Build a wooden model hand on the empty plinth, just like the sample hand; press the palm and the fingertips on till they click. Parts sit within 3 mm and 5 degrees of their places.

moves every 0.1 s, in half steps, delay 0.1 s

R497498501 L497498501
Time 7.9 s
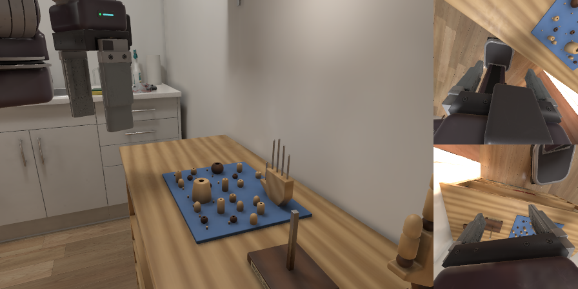C518 R464522339500600499429501570094e429415373 L424534477500600500571500429094e381422473

B499499503
B497497511
B494494521
B492490532
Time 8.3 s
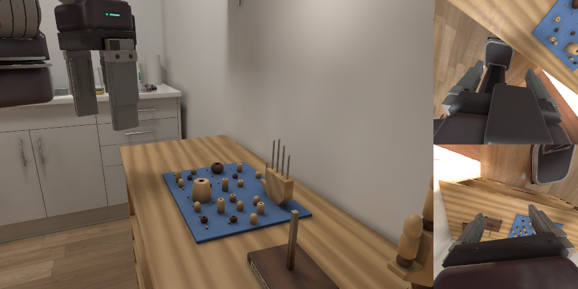C518 R466522340500600499427501569094e429415373 L423534477499600500572500431094e381422472

B489486542
B487484551
B485482559
L497500501 B483479566
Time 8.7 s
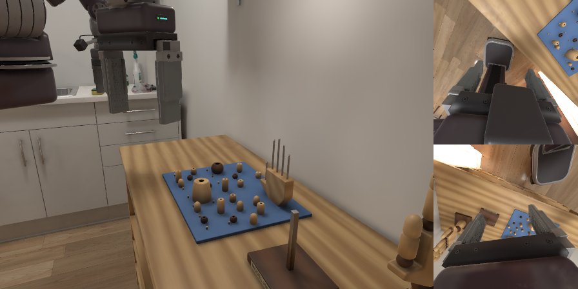C518 R478522348500600499419501558094e436415375 L416534478499600500581500441094e375422468

B482477571
B481476575
B481475578
B481475579
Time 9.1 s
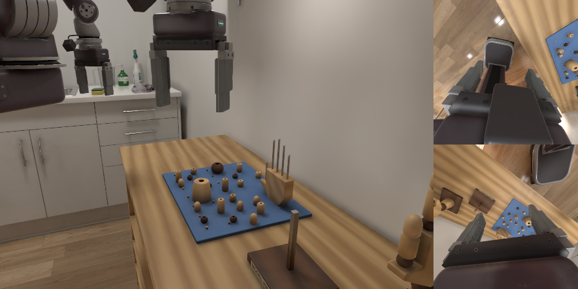C518 R493522364500600500408501539094e446415381 L405534477500600500592500461094e368422459

B481475578
B481476576
B482477572
B483479567
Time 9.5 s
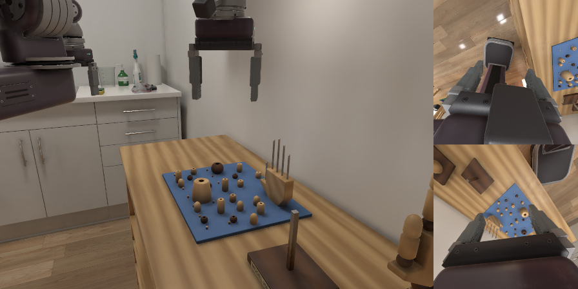C518 R506522384501600500401501517094e456415391 L394534474500600500599500483094e361422448

B484481562
B486483554
B488486545
B491489536
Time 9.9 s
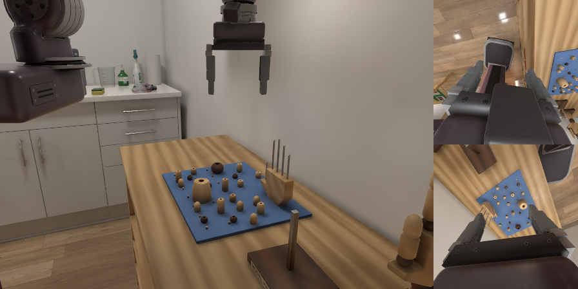C518 R512522401501600500400501499094e462415399 L386534470500600500600500501094e358422438

B493492526
B496495515
hold
R497498501
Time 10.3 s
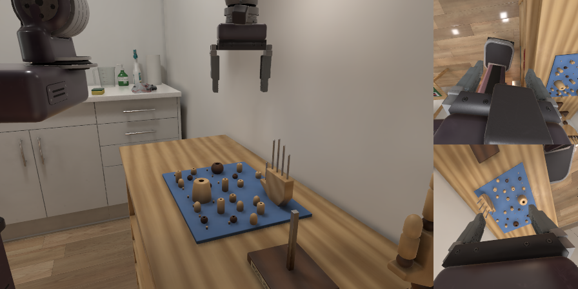C518 R514522408501600500400501492094e464415403 L383534468500600500600500508094e358422433

hold
hold
hold
R491514504
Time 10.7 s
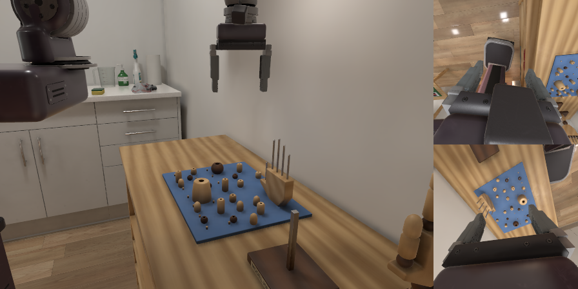C518 R513522408501600500400501492094e464415404 L383534468500600500600500508094e358422433

R481532512
R471550525502498501500
R463566531502498501483
R459576534500498500500
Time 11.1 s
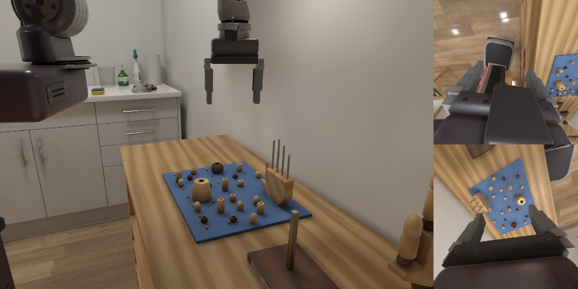C518 R509530412500600500400500491092e467417405 L383534468500600500600500508094e358422433

R455578536500498500488
R453578537500498500500
R453576537501498498500
R454574538501498498500
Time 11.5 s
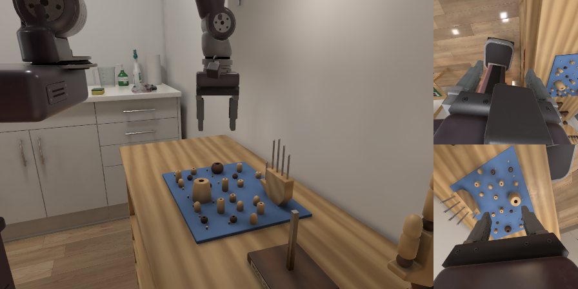C518 R500548420499600500400499490066e473425412 L383534468500600500600500508094e358422433

R455570536
R465552528501498498500
R474536520
R485520510
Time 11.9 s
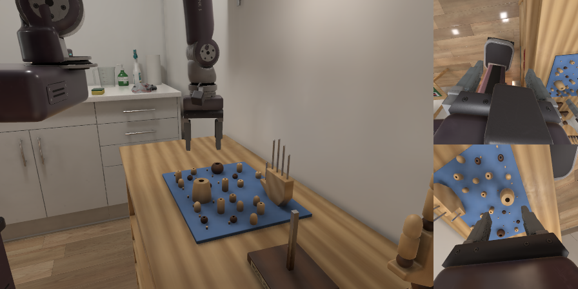C518 R492562428500600500401500489066e478435421 L383534468500600500600500508094e358422433

hold
hold
hold
hold
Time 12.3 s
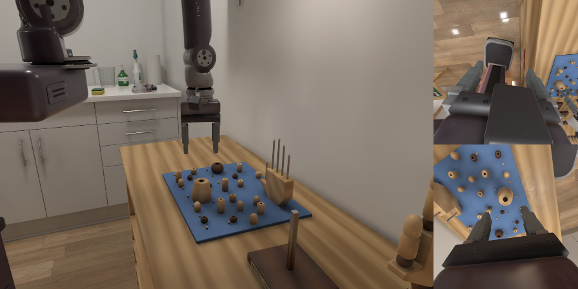C518 R491564429500600500401500489066e479438423 L383534468500600500600500508094e358422433

hold
R497496498
hold
hold
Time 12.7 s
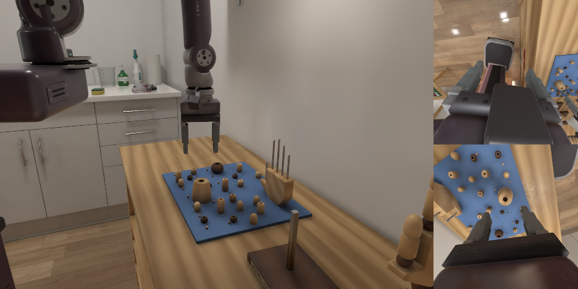C518 R491563429500600500401500489066e479438423 L383534468500600500600500508094e358422433

hold
R500512496
R500530493
R500550493
R500564493e541562510 Le498500499
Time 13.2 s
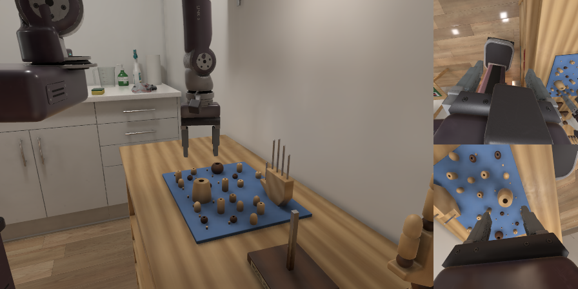C518 R491567428500600500401500489066e480441423 L383534468500600500600500508094e358422433

R500568496e541568513
R498570496e535570511
R497554498
R498536499
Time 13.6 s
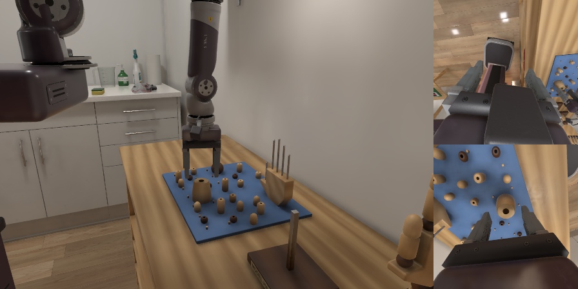C518 R491582427500600500401500489066e489455426 L383534468500600500600500508094e358422433

R498518499
hold
R498498499500500500500
R498498499500500500460
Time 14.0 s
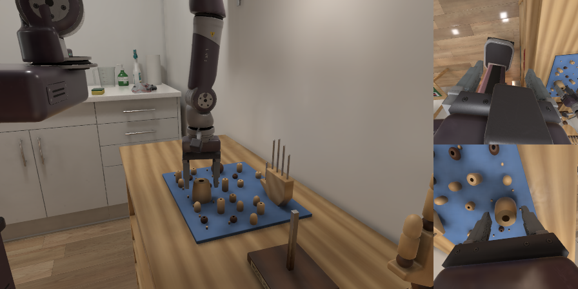C518 R491587427500600500401500489066e490460426 L383534468500600500600500508094e357422433

R498498499500500500460
R498498499500500500460
R498498499500500500490
R498498499500500500490
R498498499500500500490
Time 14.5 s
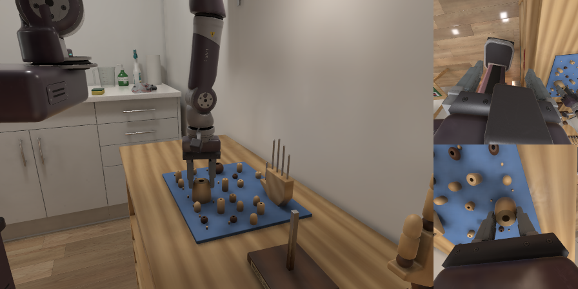C518 R491587427500600500401500489045e490460427 L383534468500600500600500508094e358422433

hold
hold
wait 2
R499478497
R504456493
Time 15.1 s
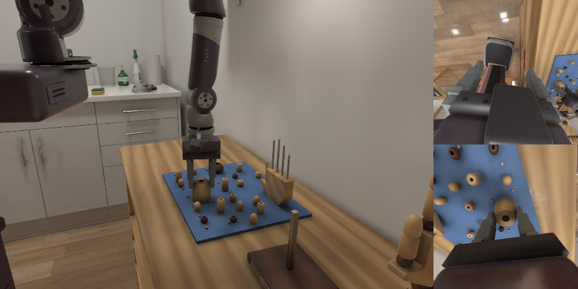C518 R491587427499600500401499489045e490460427 L383534468500600500600500508094e358422433

R516442472500496500500
R532440447500494500500
R546444430500492500500
R553448422500492500500
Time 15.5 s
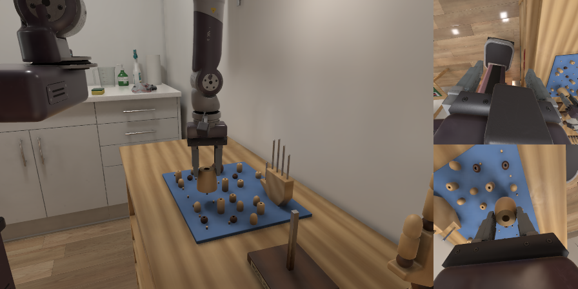C518 R497575419500600500401500485045e489450419 L383534468500600499600500508094e358422433

R554454420500492500500
R559456416500490500500
R559460416500490500500
R557460415500492500500
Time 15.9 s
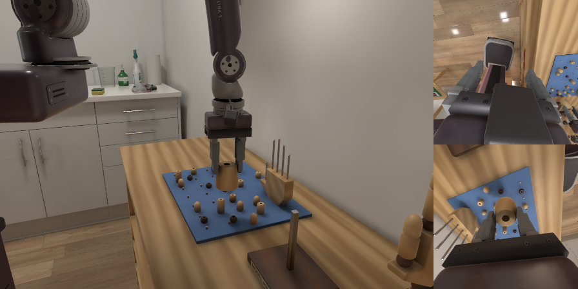C518 R509565402500600501402500478045e489441403 L383534468500600499600500508094e358422433

R558460414498492499500
R557462415498490499500
R559464416500490500500
R554466420500492500500
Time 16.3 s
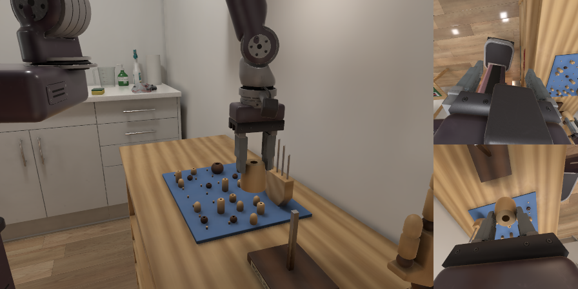C518 R521557383500600501404500472045e488439390 L383534468500600500600500508094e357422433

R542472437498494499500
R528480456
R515488479
R503494495
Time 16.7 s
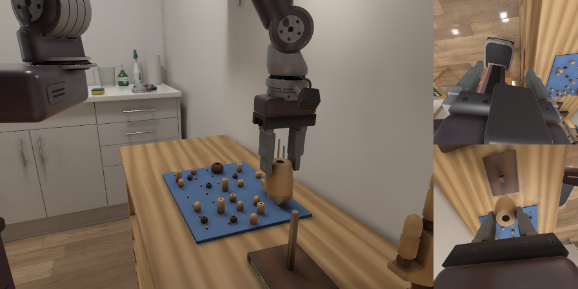C518 R530552371500600500405500468045e488440382 L383534468500600500600500508094e357422433

hold
hold
hold
hold
R502500485
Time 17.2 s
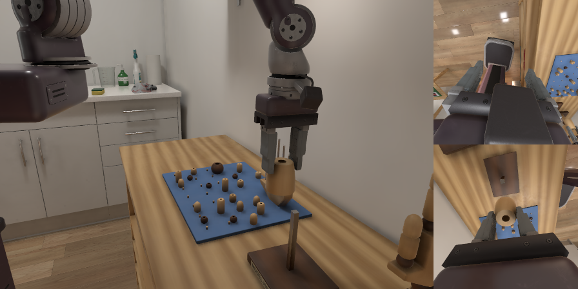C518 R530552371500600500405500468045e488440382 L383534468500600500600500508094e357422433

R507502469
R510504455
R513504447
R511504451
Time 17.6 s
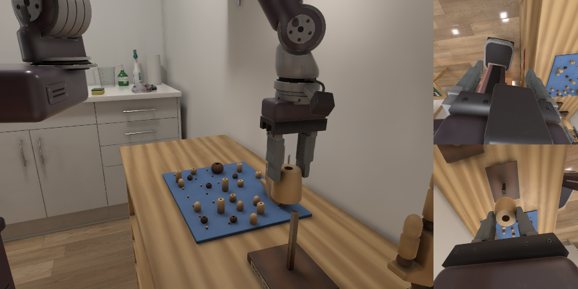C518 R532553364499600500405500468045e488442379 L383534468500600500600500508094e357422433

R508504463
R502500480
hold
hold
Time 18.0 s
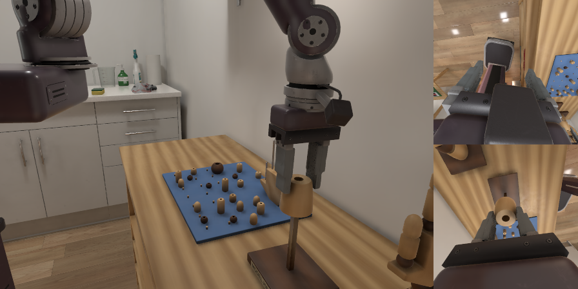C518 R534553357500600500405500468045e489446374 L383534468500600500600500508094e357422433

hold
hold
hold
R499498502
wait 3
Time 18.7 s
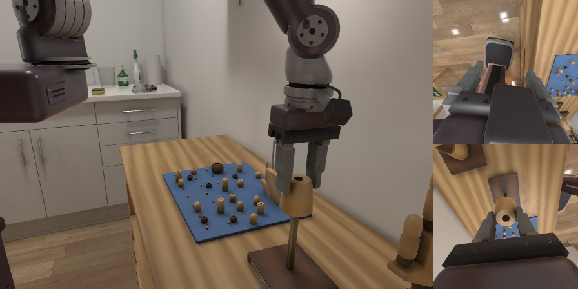C518 R534553357500600500405500468045e489446374 L383534468500600500600500508094e357422433

R497500501
R497504501
R498506503
R498506503
hold
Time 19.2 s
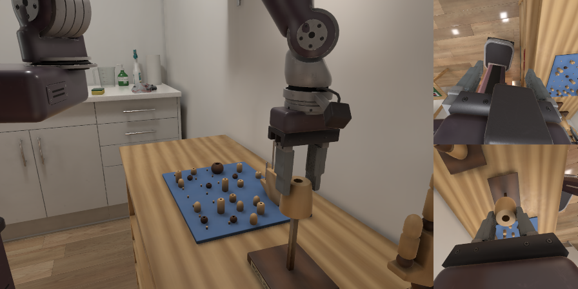C518 R534555358500600500405500468045e489446374 L383534468500600500600500508094e357422433

R497502501
hold
R498502499
hold
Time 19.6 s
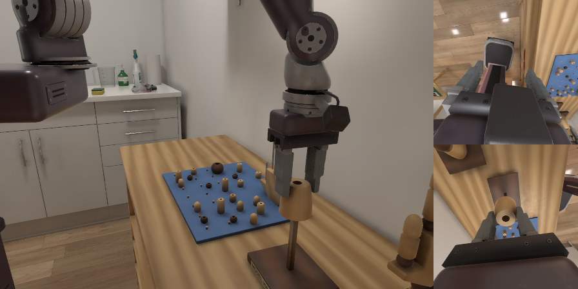C518 R534556358500600500405500468045e490447374 L383534468500600500600500508094e357422433

R498498499
R498498499
hold
R499500502
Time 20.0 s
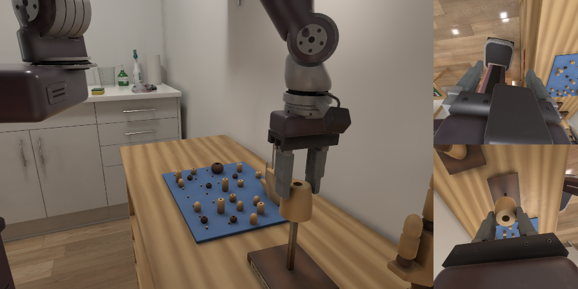C518 R534556357500600500405500468045e490447374 L383534468500600500600500508094e357422433

R498500503
hold
R497500501
R497502501
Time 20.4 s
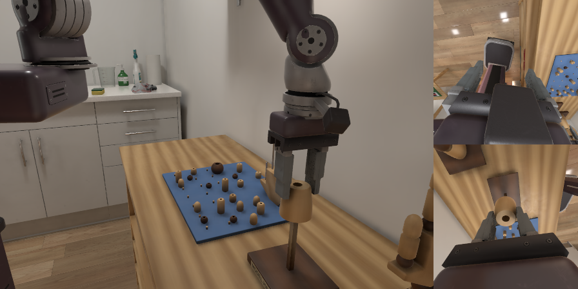C518 R534556357500600500405500468045e490447374 L383534468500600500600500508094e357422433

R497504501
hold
R498500499
hold
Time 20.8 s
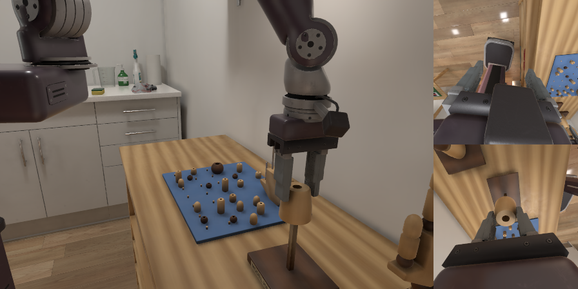C518 R534557357500600500405500468045e490448374 L383534468500600500600500508094e357422433

hold
hold
R499514502
R497534501
R497550501
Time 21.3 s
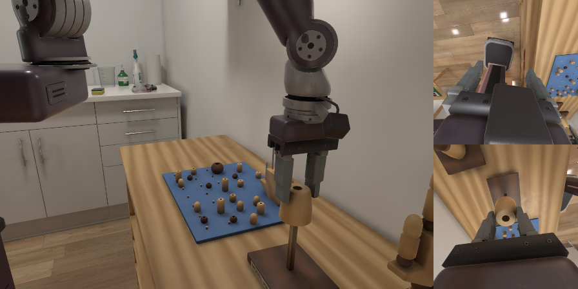C518 R534559357500600500405500468045e491449374 L383534468500600500600500508094e357422433

R498560499
R497564501
R497564501
R499558502
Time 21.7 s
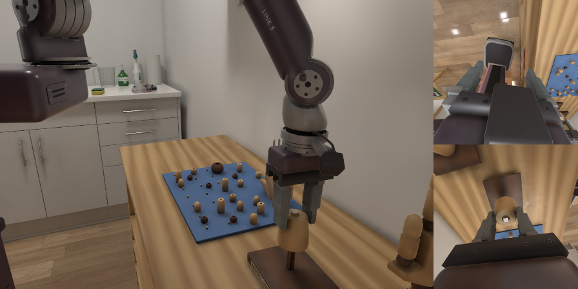C518 R534572357499600500405499468045e494460372 L383534468500600500600500508094e357422433

R497554501
R497538501
R497520501499500497517
R497506501
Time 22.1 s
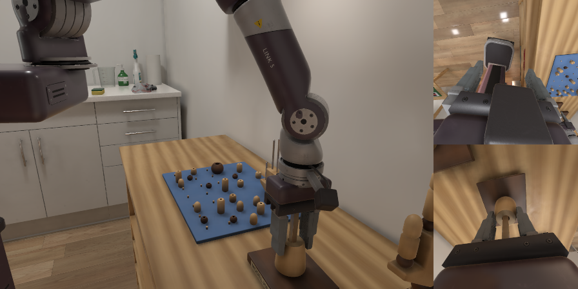C518 R534583357500600500405500468045e496469372 L383534468500600500600500508094e357422433

R497500501500500500500
hold
hold
R497498501
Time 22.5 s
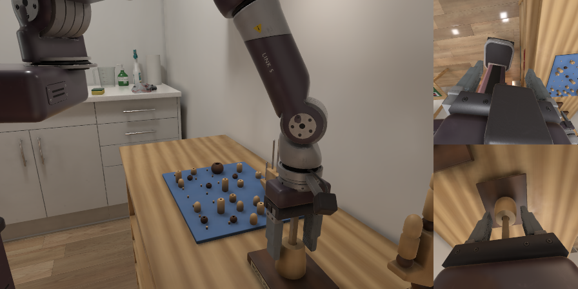C518 R534584357500600500405500468062e496470372 L383534468500600500600500508094e357422433

hold
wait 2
R497476501
R499452502
R500426500
